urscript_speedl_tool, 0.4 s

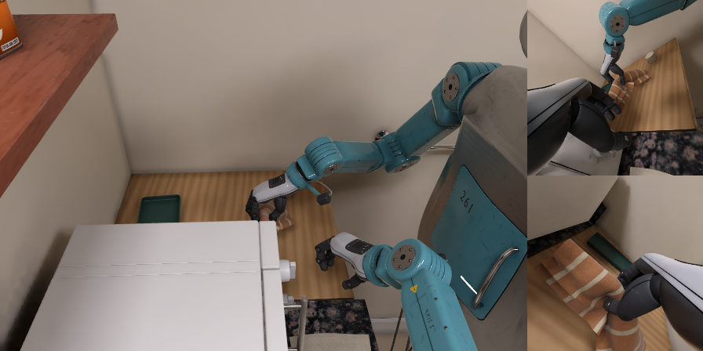R 1 703 751, -15 99 0, -99 -15 -2, 3, tips 15 37 123, 21 55 124, 4 56 125. L 142 636 537, -16 97 20, 59 26 -77, 35, tips 15 -21 124, 21 -72 125, 4 -71 125. Base. Camera 1704, 0 60 80, 100 0 0

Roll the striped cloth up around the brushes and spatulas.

speedl(in_tool([-0.003, 0.013, -0.008, -0.04, 0.00, 0.00]), a=5) # right
rq_move(255) # right
set_thumb([0.001, -0.001, 0.003]) # right
set_index([0.002, 0.000, 0.002]) # right
set_middle([0.000, -0.002, 0.000]) # right
speedl(in_tool([0.000, 0.000, 0.000, 0.00, 0.00, 0.00]), a=5) # left
rq_move(161) # left
set_thumb([0.000, 0.000, 0.000]) # left
set_index([0.000, 0.000, 0.000]) # left
set_middle([0.000, 0.000, 0.000]) # left
set_base([0.000, 0.000, 0.000])
